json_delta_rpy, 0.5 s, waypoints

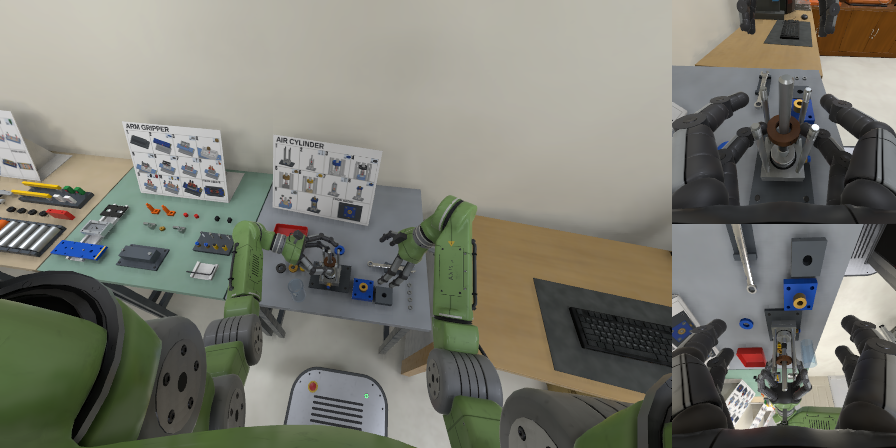R 457 -91 179, 0 41 -91, -100 0 0, 119, tips 18 -68 146, 18 68 147, -18 68 147, -18 -68 147. L 460 81 138, 0 -94 -35, -100 0 0, 74, tips 18 45 147, 18 -44 146, -18 -25 147, -18 26 147. Base. Camera 105 11 824, 58 8 -81, 14 -99 0

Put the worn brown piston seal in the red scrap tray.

{"right": {"position": {"x": -0.3, "y": 0.7, "z": 0.3}, "rotation": {"roll": 0.0, "pitch": 0.2, "yaw": 0.0}, "thumb": {"thumb_x": 0.9, "thumb_y": -0.3, "thumb_z": 0.2}, "index": {"index_x": 0.0, "index_y": -0.4, "index_z": 0.0}, "middle": {"middle_x": 0.0, "middle_y": -0.5, "middle_z": 0.8}, "ring": {"ring_x": 0.0, "ring_y": 0.7, "ring_z": 0.5}}, "left": {"position": {"x": 0.0, "y": 0.0, "z": 45.0}, "rotation": {"roll": -0.3, "pitch": 0.1, "yaw": -0.1}, "grip": 0.59, "thumb": {"thumb_x": 0.0, "thumb_y": 0.3, "thumb_z": -0.1}, "index": {"index_x": 0.0, "index_y": -0.1, "index_z": 0.0}, "middle": {"middle_x": 0.0, "middle_y": 10.4, "middle_z": -2.7}, "ring": {"ring_x": 0.0, "ring_y": -10.8, "ring_z": -2.5}}, "base": {"forward": -0.3, "left": -0.3, "turn_left": 0.0}}
